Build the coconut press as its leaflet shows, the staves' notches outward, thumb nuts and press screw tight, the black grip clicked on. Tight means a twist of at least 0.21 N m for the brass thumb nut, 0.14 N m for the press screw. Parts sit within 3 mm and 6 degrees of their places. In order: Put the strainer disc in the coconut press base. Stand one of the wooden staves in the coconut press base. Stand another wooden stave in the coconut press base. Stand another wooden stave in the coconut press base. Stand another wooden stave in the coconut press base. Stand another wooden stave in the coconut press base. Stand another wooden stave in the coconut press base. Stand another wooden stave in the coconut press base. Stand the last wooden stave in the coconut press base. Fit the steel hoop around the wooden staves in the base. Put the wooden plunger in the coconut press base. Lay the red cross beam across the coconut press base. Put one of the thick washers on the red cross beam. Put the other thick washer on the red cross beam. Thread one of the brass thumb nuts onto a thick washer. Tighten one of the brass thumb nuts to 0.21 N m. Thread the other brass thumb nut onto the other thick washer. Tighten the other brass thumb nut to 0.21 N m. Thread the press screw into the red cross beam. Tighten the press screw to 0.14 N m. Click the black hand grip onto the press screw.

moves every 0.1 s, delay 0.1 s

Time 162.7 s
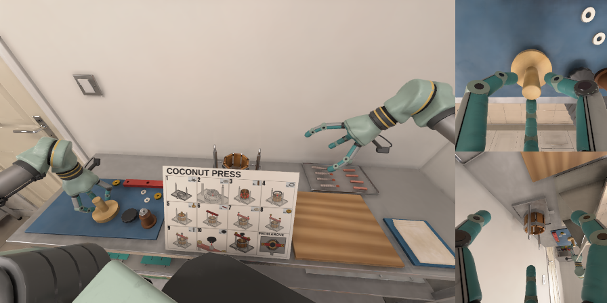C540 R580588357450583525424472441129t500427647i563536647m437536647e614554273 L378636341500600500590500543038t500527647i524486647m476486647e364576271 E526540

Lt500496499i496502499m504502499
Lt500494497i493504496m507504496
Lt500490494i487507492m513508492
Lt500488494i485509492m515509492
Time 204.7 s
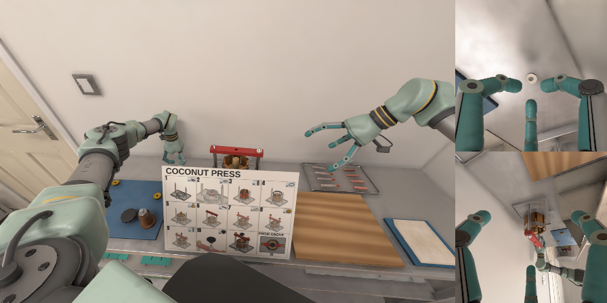C541 R580588357450583525424472441129t500427647i563536647m437536647e613553272 L437649406500600500516501599030t500524633i520488633m480488633e418570340 E526540

hold
L501507497
L502515497501500500500
L502521496
L501520497
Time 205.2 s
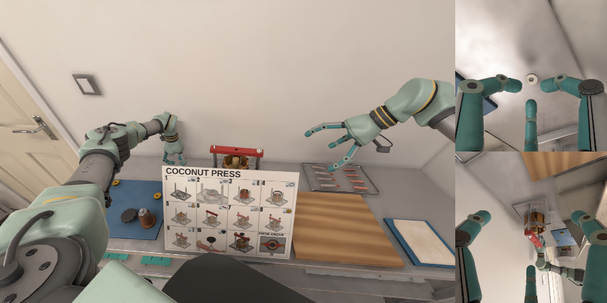C541 R580588357450583525424472441129t500427647i563536647m437536647e613553272 L437652405500600500516500599030t500523633i520488633m480488633e419572340 E526540

L500518497
L501515497
L501509497
hold
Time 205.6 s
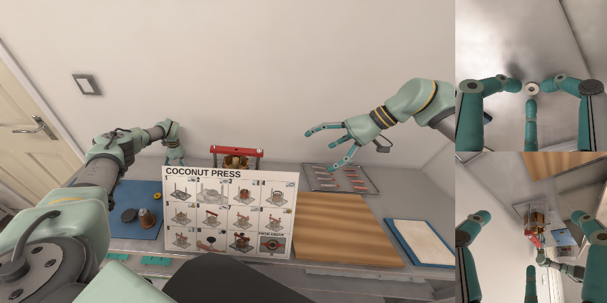C541 R580588357450583525424472441129t500427647i563536647m437536647e613553272 L437659405500600500516500599030t500523633i520488633m480488633e421576340 E526540

hold
hold
hold
Lt500494500i493504500m507504500
Li492505500m509505500
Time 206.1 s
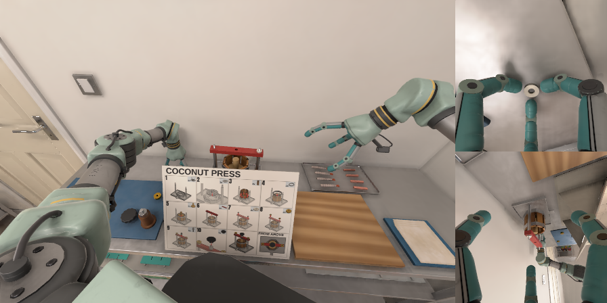C540 R580588357450583525424472441129t500427647i563536647m437536647e613553273 L437659405500600500516500599027t500522632i519489632m481489632e421576340 E526540

Li496502500m504502500
R500499498 Lt500501500
Lt500500499i498501498m502501498
Lt500498498i496502497m504502497
Li496502498m504502498
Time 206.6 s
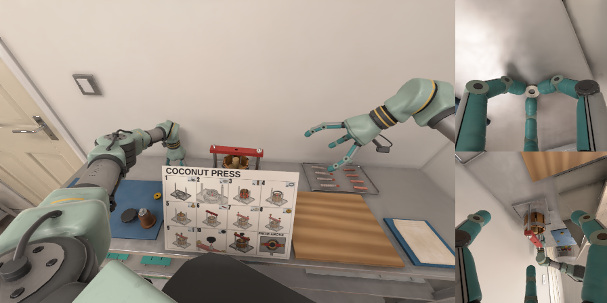C541 R580588357450583525424472441129t500427647i563536647m437536647e613553273 L437660405500600500516500599018t500519631i514492631m486492631e421576340 E526540

hold
L500491497
L500478497
L502459497
L507442496t500497499i496503498m503502498
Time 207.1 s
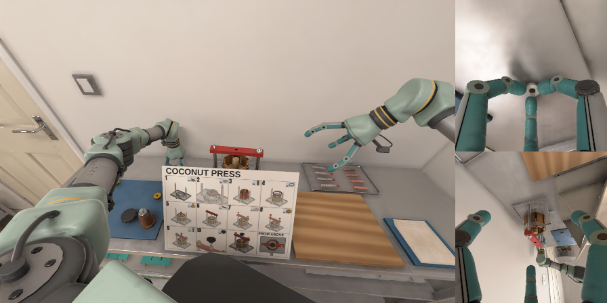C541 R580588357450583525424472441129t500427647i563536647m437536647e613553272 L437652405500600500516500599017t500519631i514492632m487492631e418573339 E526540

L514432494m504503498
L523430491
L532435488
L539440486t500496498
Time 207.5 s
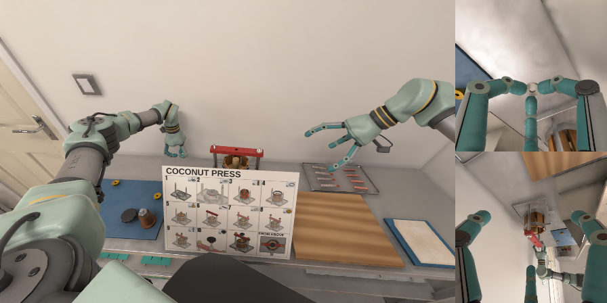C541 R580588357450583525424472441129t500427647i563536647m437536647e614553272 L444631403500600501516499599017t500519632i514492632m487493632e413560339 E526540

L547446484499499500500
L553451482
L558455480
L560458478
